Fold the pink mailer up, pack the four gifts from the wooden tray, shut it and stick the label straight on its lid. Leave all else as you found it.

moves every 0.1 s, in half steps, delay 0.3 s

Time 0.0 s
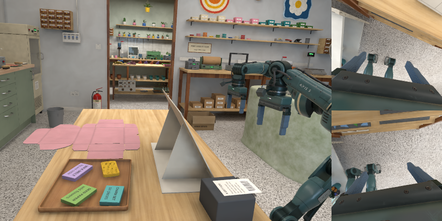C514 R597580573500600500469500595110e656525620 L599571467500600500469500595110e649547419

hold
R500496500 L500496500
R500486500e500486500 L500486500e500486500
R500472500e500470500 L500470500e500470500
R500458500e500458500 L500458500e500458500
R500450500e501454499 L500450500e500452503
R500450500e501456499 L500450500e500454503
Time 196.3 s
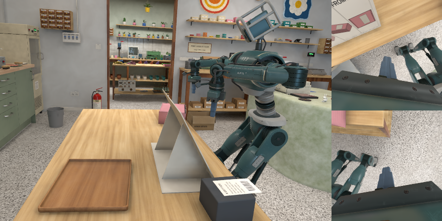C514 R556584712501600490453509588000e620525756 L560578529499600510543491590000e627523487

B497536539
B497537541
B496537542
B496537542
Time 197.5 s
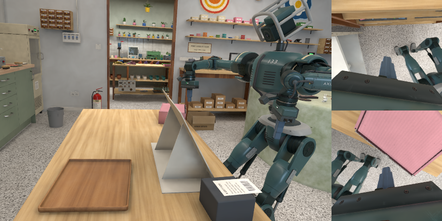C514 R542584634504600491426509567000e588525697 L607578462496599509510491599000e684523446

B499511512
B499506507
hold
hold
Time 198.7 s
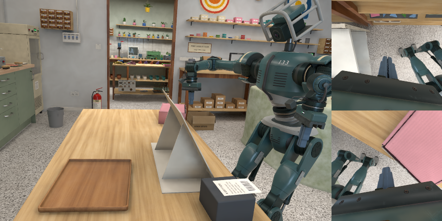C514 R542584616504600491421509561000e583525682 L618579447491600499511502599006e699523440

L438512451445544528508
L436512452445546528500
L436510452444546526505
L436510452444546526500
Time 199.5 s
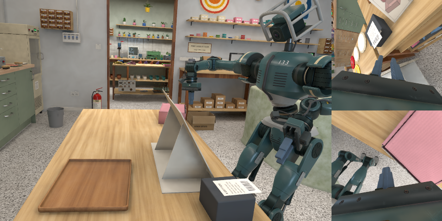C514 R542584616504600491421509561000e583525682 L590584426439563453546577543026e695525438

L490504490
hold
hold
L477518486
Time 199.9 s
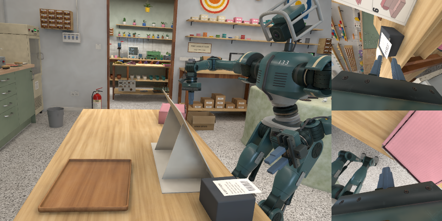C514 R542584616504600492421509561000e583525682 L580586418421541454541591509026e691528437

L456536474500502500500
L450538471
L459530474e448508494
L461522477
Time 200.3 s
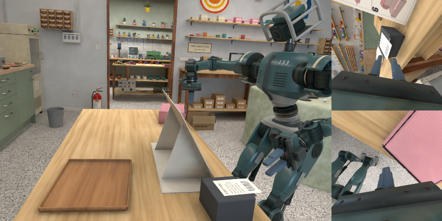C514 R542584616504600491421509561000e583525682 L577588417421541455541591509026e689529437

L464516479
L479512488
hold
hold
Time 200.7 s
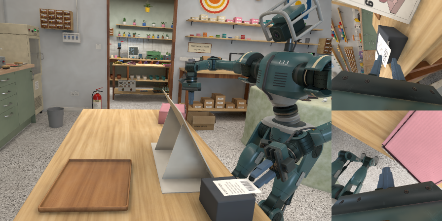C514 R542584616504600492421509561000e583525682 L568594411420540455541591509026e677532436

L500500500500500500493
L499500499
L499500499
hold
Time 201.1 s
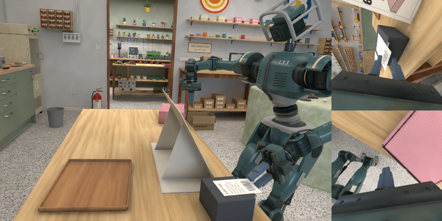C514 R542584616504600491421509561000e583525682 L566595410420541455541591509026e674533436

L500500500500500500491
hold
L500500500500500500489
hold
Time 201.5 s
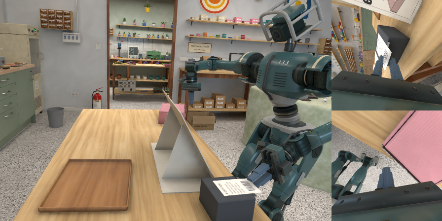C514 R542584616504600492421509561000e583525682 L566595410420541455541591509015e674533436

hold
hold
hold
hold
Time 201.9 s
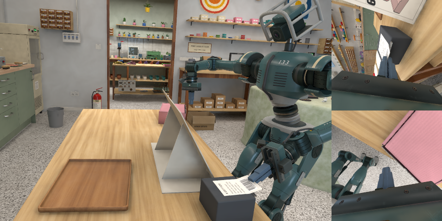C514 R542584616504600491421509561000e583525682 L565593410420539455539592508001e674532436

hold
L504510501
L507498501
L509480503
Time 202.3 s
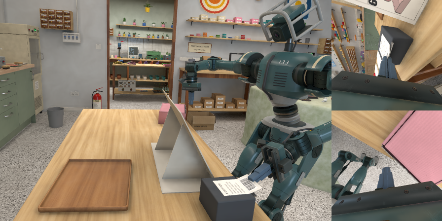C514 R542584616504600491421509561000e583525682 L565593410419538455538592508000e674533436

L511458503
L514436503
L513434504
L509458503501500499500
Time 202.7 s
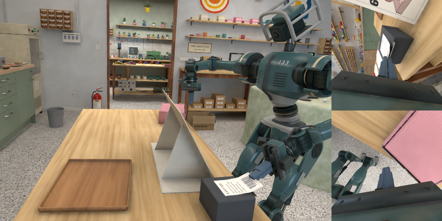C514 R542584616505600492421509561000e583525682 L566590410420540455541591509000e675531435

hold
L500498500
hold
hold
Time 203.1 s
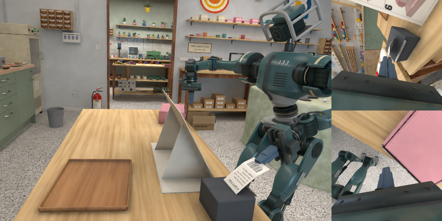C514 R542584616504600491421509561000e583525682 L569579411420541455541591509000e682526436

L530492521518484493500
L563486544539466482500
L579484560548460477500
L580488561552458475500
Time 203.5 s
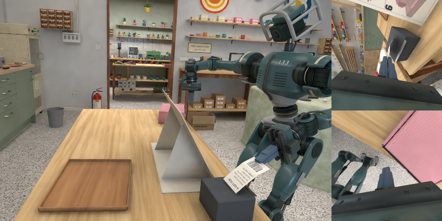C514 R542584616504600492421509561000e583525682 L569579411421542455542590512000e682526436

L580486561555456472500
L579482562558454472500
L579480562558454472500
L577480561555454472500
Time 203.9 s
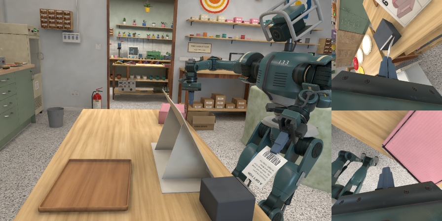C514 R542584616504600492421509561000e583525682 L586575423445570455545571555000e689522437

L580480561555454472500
L580478561556454474500
L580480561553456474500
L573482557549460475500
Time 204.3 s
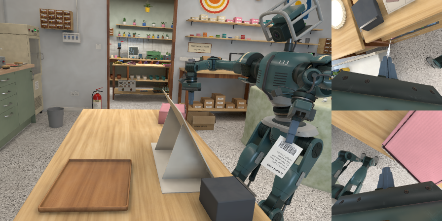C514 R542584616504600492421509561000e583525682 L603571436474593475531532589000e691521437

L547488537532474484500
L517494514
L503500503503498497500
hold
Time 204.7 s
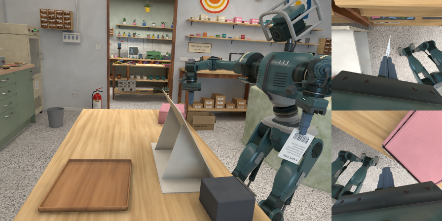C514 R542584616504600491421509561000e583525682 L619566449494600506505494600000e696521439

hold
hold
B500499500
B499497500
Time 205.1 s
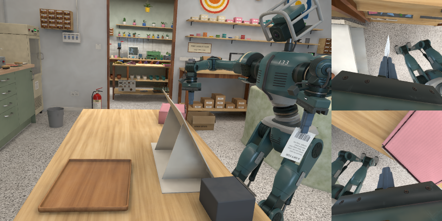C514 R542584616504600491421509561000e583525682 L620566449496600509503491600000e697521439

B497493500
B495489500
B493485499
B491481499
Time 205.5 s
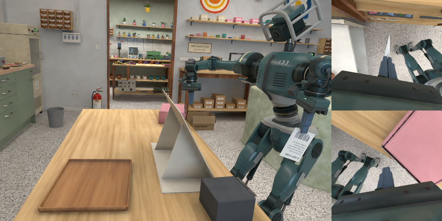C514 R542584616504600492421509561000e583525683 L619566450496600509502491600000e697521439

B490478499
B489475500
B487472500
B486469499
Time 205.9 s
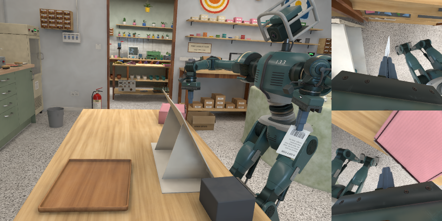C514 R542584624504600492421509561000e583525690 L619566458496600509503491600000e696521446

B485467499
B485465499
B484464499
B483463499
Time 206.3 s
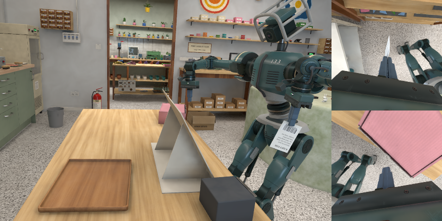C514 R542584638504600492422509561000e583525703 L619566472496600509503491600000e696521459

B483462499
B483461499
B483461499
B483462499
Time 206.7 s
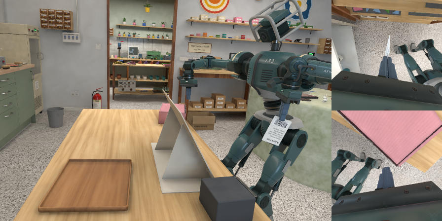C514 R542584656504600491422509562000e583525720 L618566489496600509503491600000e695521476

B483463499
B483464499
B484466499
B486468499
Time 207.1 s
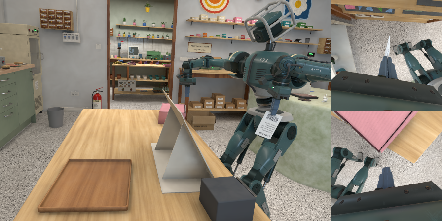C514 R541584675504600491422509562000e583525739 L617566508496600509503491600000e694521494

B487470500
B488473500
B489476499
B491479499
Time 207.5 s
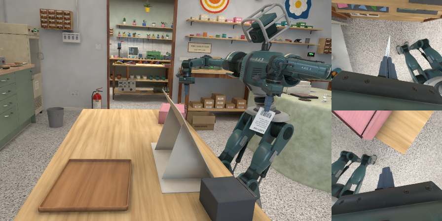C514 R541584691504600491422509562000e583525756 L617566524496600509504491600000e694521511

B492483500
B494486500
B496490500
B497494500
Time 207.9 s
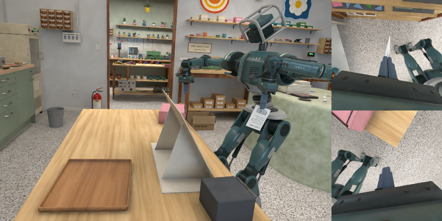C514 R541584702504600491422509562000e583525767 L616566535496600509504491600000e693521522

hold
hold
hold
hold
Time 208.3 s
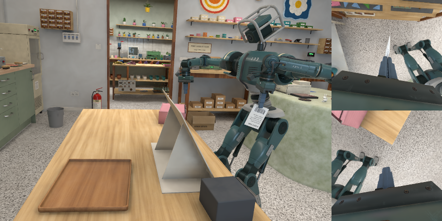C514 R541584707504600491422509562000e583525772 L616566539496600509504491600000e693521528

hold
R499500499 L494500506499502501500
R491496483497494503500 L467504534490512507500
R483494469493488504514 L436508566482522513500
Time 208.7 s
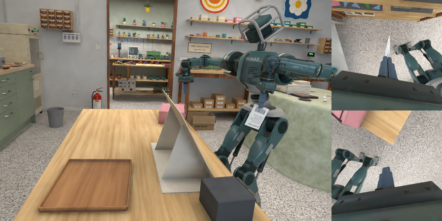C514 R541584706504600491422509562000e583525772 L616566539496600509504491600000e694521528

R477494464492486506507 L421508582476526516500
R475496462492486506500 L418506582475528517500
R474494461492486506500 L421506579473528519500e397474495
R475492462493486504506 L422506578473530519500e393474502
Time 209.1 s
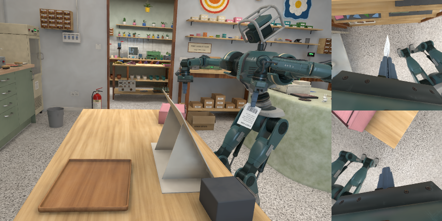C514 R539583702503599489419509557002e581526771 L607567549490599500515501599000e687520526

R475492462493486504500 L422504578475530520500e388476512
R474492464492488506500 L422504580475532520500
R474494464492488506500 L422506580472532520500
R475494462492486506505 L422508580472532520500
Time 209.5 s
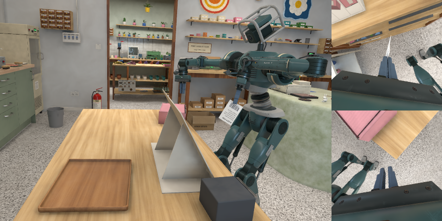C514 R533582694501599483413509548010e575527767 L591569566475596485534524591000e665514525

R475492462492486506500 L423506579472532520500e386490554
R475492462492486506500 L422506578472532520500e393492561
R477494464492486506500 L419506578471532522500e401496568
R475494465492486506505 L418506579472530520500e409502571
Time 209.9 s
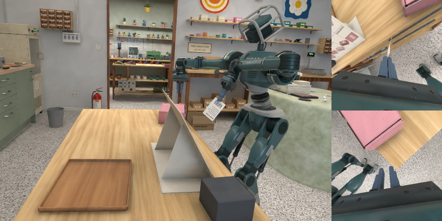C514 R528580686499597477408508538015e570529763 L574570584456586474549547574000e639511532

R474494464492486506500 L418506579472530520500e418506576
R475494462492486506500 L418508576472532520500e429506579
R475494462492486506500 L419508578472532520500e439506577
R475492462492488506507 L419504578473530519500e447506577
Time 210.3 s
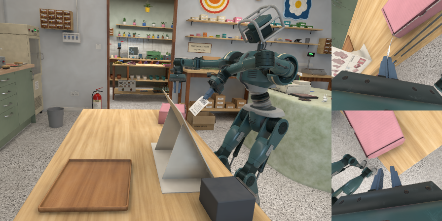C514 R522579678497596471404506528020e565531758 L557572601438572470554568550000e617510547

R475492462493488507500 L421502576473528519500e455506579
R477494464493486507500 L421504576473528519500e460512578
R477492464492486506500 L419504578475528517500e467514574
R478492465493488504500 L425504572479526516500e473518571
